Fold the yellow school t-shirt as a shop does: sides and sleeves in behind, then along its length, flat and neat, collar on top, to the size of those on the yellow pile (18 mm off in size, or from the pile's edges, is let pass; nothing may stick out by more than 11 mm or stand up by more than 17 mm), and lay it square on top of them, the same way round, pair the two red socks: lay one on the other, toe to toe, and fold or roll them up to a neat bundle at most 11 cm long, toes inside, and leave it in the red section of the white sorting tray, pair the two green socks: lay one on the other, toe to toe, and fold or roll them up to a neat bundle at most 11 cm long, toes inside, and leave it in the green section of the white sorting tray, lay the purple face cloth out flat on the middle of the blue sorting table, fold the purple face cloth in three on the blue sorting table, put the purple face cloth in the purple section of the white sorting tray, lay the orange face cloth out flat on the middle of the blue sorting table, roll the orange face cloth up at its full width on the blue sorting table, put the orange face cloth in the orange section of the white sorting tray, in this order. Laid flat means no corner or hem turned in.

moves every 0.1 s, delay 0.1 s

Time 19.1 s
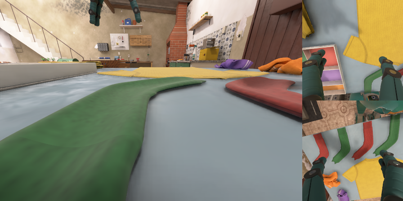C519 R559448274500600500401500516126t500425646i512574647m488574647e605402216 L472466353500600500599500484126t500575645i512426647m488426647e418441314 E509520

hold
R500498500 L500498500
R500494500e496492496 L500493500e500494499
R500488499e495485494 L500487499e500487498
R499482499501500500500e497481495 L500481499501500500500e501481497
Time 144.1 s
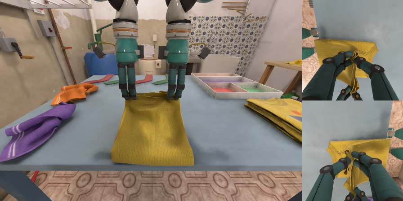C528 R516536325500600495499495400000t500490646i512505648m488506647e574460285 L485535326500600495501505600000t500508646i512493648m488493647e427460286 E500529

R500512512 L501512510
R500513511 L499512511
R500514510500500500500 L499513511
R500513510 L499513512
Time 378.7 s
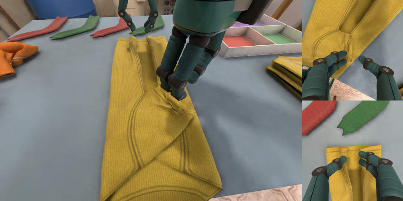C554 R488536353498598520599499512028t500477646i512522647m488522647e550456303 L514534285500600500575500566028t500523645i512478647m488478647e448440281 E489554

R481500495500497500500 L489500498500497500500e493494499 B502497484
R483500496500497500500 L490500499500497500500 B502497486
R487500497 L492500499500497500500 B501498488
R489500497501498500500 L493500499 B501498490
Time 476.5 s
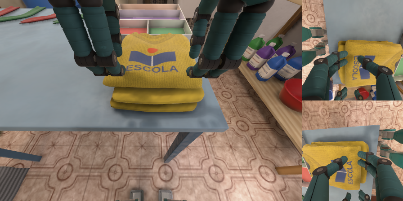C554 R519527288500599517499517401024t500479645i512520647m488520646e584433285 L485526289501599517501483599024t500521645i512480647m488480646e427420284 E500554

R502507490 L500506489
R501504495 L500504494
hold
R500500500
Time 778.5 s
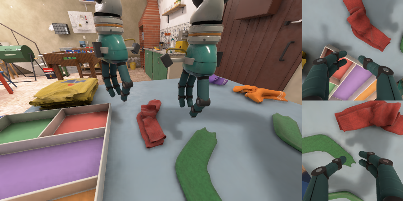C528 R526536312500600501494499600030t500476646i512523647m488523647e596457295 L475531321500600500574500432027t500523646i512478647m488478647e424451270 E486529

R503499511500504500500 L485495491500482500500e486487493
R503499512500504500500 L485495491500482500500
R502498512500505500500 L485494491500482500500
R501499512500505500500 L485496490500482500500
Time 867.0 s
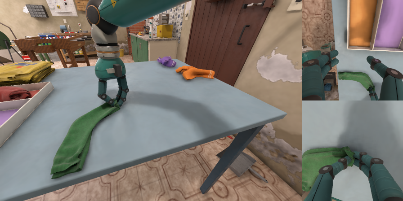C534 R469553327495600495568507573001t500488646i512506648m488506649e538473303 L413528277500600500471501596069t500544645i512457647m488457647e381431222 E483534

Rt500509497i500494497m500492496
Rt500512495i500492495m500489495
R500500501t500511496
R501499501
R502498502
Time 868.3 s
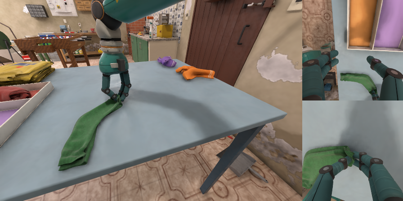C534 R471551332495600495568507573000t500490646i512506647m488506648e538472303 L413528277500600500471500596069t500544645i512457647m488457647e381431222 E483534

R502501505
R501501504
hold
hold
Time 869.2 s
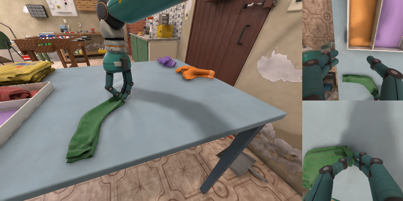C534 R473551336495600495568507573000t500490646i512506647m488506648e538473303 L413528277500600500471500596069t500544645i512457647m488457647e381431222 E483534

R506500512
R505500511
R503500510
R502499508
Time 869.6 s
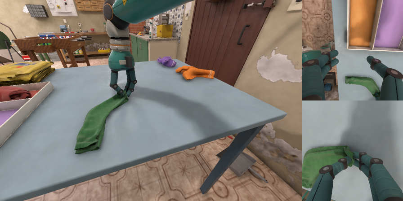C534 R475551341496600495568507573000t500490646i512506647m488506648e537474303 L413528277500600500471500596069t500544645i512457647m488457647e381431222 E483534

R500496504502499499500
R498493500504499497500
R496491496505499497500
R495491493504498497500
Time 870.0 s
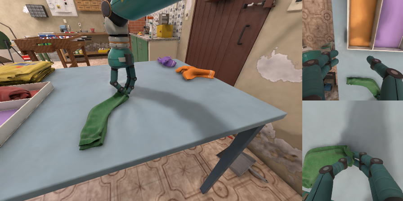C534 R475548341499600499568502574000t500490646i512506647m488506648e537471303 L413528277500600500471500596069t500544645i512457647m488457647e381431222 E483534

R495492492504498496500
R494493491504499496500
R491494490504499496500
R491496489504499496500
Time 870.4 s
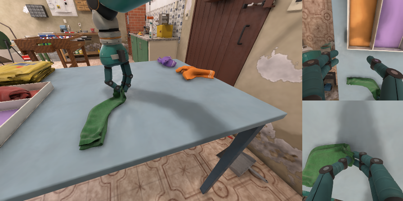C534 R472545338504600505566493575000t500490646i512506647m488506648e534468302 L413528277500600500471500596069t500544645i512457647m488457647e381431222 E483534

R490498488504499496500
R490499488504498497500
R490501488504498497500
R491503488504499497500
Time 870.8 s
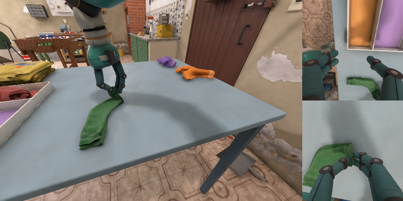C534 R468545333509599511563486576000t500490646i512506647m488506648e530466300 L413528277500600500471501596069t500544645i512457647m488457647e381431222 E483534

R492504489505499496500
R493507490505499496500
R494508492504499497500
R495509494504498497500
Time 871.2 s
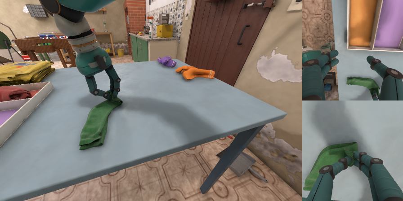C534 R465547329514597518561477576000t500490646i512506647m488506648e525467298 L413528277500600500471501596069t500544645i512457647m488457647e381431222 E483534

R497510496504498496500
R497510497504499496500
hold
R500502500
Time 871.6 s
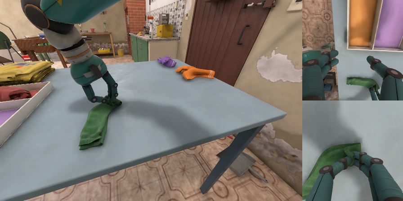C534 R464550327518596523559471575000t500491646i512506647m488506648e521469296 L413528277500600500471501596069t500544645i512457647m488457647e381431222 E483534

hold
R500501500
hold
hold
R499500499498500502500t500509497i500492497m500491496
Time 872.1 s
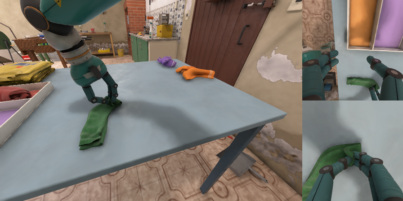C534 R464551328518596523559471575000t500491646i512506647m488506648e521469296 L413528277500600500471500596069t500544645i512457647m488457647e381431222 E483534

R499500499495500504500t500505498i500497498m500496497
R499500499494500505500t500497500i500505499m500505499
R499500498493500505500t500498500i500503499m500503499
R498500497493500505500t500490500i500510499m500510499
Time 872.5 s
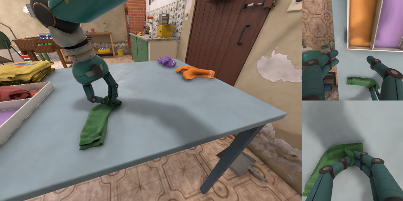C534 R463551327512598515561481577003t500489646i512510647m488509647e524469298 L413528277500600500471501596069t500544645i512457647m488457647e381431222 E483534

R499499498494500505500t500495500i500505500m500506499
R499499498494500505500t500491500i500509500m500510500
R498500498494500505500t500497500i500504500m500504500
R497500498494500505500t500494500i500506500m500506500
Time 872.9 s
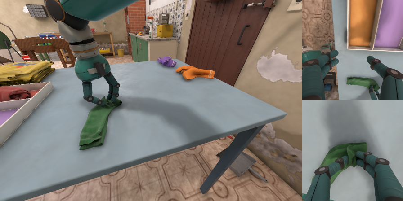C534 R462550325505600507562491578019t500481646i512517647m488517647e527470299 L413528277500600500471500596069t500544645i512457647m488457647e381431222 E483534

R497499498494500504500
R497498497496500503500
R496498495i500502500
R496496494
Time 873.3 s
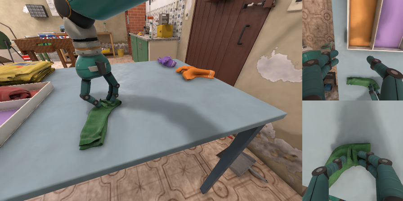C534 R461550324500600500562500579028t500477646i512521647m488522646e529471300 L413528277500600500471500596069t500544645i512457647m488457647e381431222 E483534

R496494494
R498490496
R500488499
R503486504
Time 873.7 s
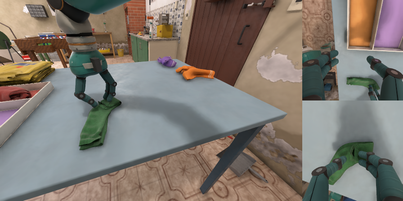C534 R460546322500600501562500579028t500477646i512522647m488522646e529469300 L413528277500600500471500596069t500544645i512457647m488457647e381431222 E483534

R505487507
R504492506
R501498502
hold
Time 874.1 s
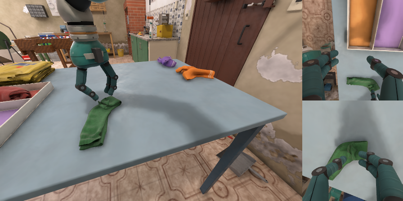C534 R461542324500600501562500579028t500477646i512522647m488522646e530467301 L413528277500600500471501596069t500544645i512457647m488457647e381431222 E483534

hold
R503499503499500500500t500497500i500503500m500503500
R506497506498500501500
R509496509498501502500
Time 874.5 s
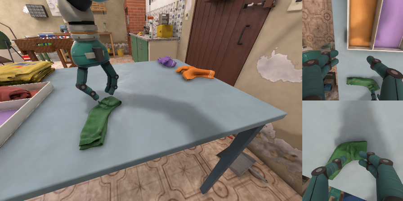C534 R462542325500600500562500579031t500475646i512523647m488523646e530467301 L413528277500600500471501596069t500544645i512457647m488457647e381431222 E483534

R511496511497501502500
R511496512497500502500
R510495512497500502500
R509496509497501502500
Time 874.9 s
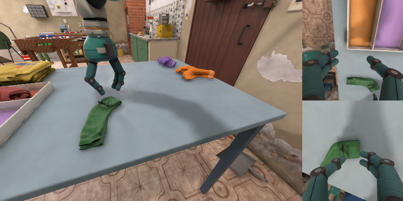C534 R466540330496600495562506578034t500474646i512525647m488525647e535467303 L413528277500600500471500596069t500544645i512457647m488457647e381431222 E483534

R508497508498501502500
R507498506498500501500
R505499504
hold
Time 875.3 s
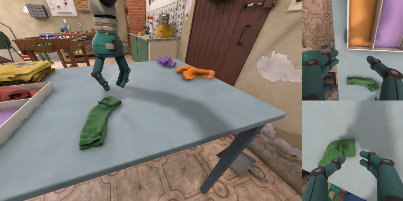C534 R469539333494600492563510577034t500474646i512525647m488525647e538467303 L413528277500600500471500596069t500544645i512457647m488457647e381431222 E483534

hold
R500500501
hold
R500500500500500501500m500501500
R498502499
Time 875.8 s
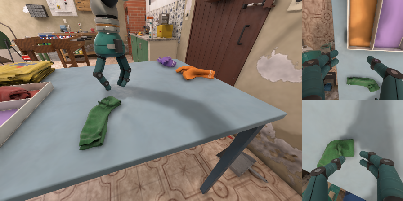C534 R470539333494600492563510577034t500474646i512525647m488525647e538467304 L413528277500600500471500596069t500544645i512457647m488457647e381431222 E483534

R497505499499501501500
R495509498
R494511498499500501500
R495513499499500502500
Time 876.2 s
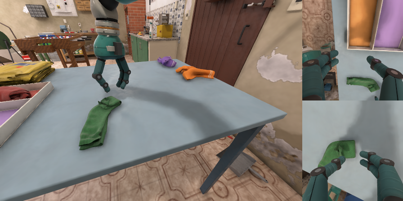C534 R468542332493599491563511577034t500474646i512525647m488526647e536470303 L413528277500600500471501596069t500544645i512457647m488457647e381431222 E483534

R496513500498500502500
R497513499
R498512499
R500510500
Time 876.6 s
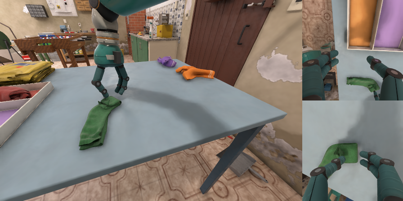C534 R466547332491599489563514577034t500474646i512525647m488526647e535473302 L413528277500600500471501596069t500544645i512457647m488457647e381431222 E483534

R501509500
R500507500
R500506500
hold
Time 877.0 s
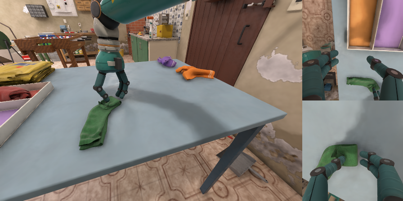C534 R466551332491599489563514577034t500474646i512525647m488526647e534475301 L413528277500600500471500596069t500544645i512457647m488457647e381431222 E483534

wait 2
R500500500
R499501500
R499502500
R500503499
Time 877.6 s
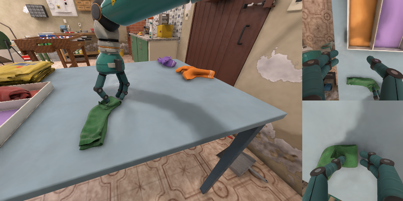C534 R466551332491599489563514577034t500474646i512525647m488526647e534476301 L413528277500600500471500596069t500544645i512457647m488457647e381431222 E483534

R500503500
R500503500
hold
R500502499t500499500
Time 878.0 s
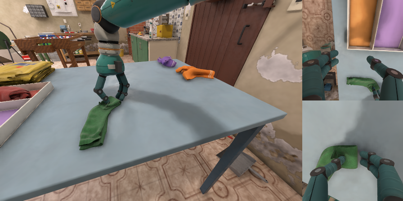C534 R466552332491599489563514577034t500474646i512525647m488526647e534476301 L413528277500600500471500596069t500544645i512457647m488457647e381431222 E483534

R500502500
R500502500
Rt500499500
Ri500501500
hold
R500502499499501501500t500502500i500499500m500499500
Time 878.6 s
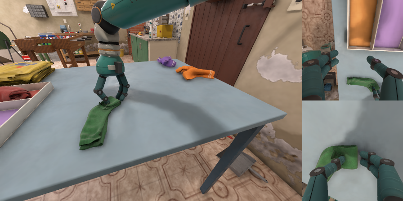C534 R466553332491599489563514577034t500474645i512525647m488526646e534477301 L413528277500600500471501596069t500544645i512457647m488457647e381431222 E483534

R499502499t500505499i500496499m500496499
R499502498498500501500t500507498i500494499m500494499
R498502498498500501500t500508498i500493499m500494499
R499501499499500501500t500505499
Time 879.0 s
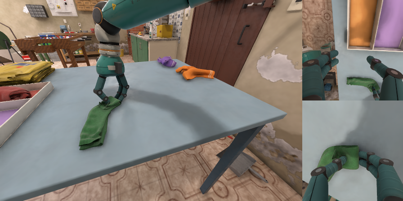C534 R466553331489599487563517576024t500480644i512520646m488521646e534477301 L413528277500600500471501596069t500544645i512457647m488457647e381431222 E483534

R499501498t500506499i500495499m500496499
R499501499t500505499i500496499m500496499
R499501499t500505499m500496499
R499501498i500497500m500496500
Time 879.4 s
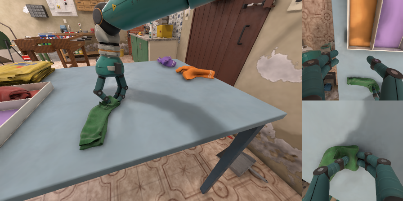C534 R465553330489598487563518576014t500484643i512515645m488517645e534477301 L413528277500600500471500596069t500544645i512457647m488457647e381431222 E483534

R499502498t500503500
R499502499t500503500i500497500m500497500
R498501499t500503500
R498502498t500503500i500497500m500497500
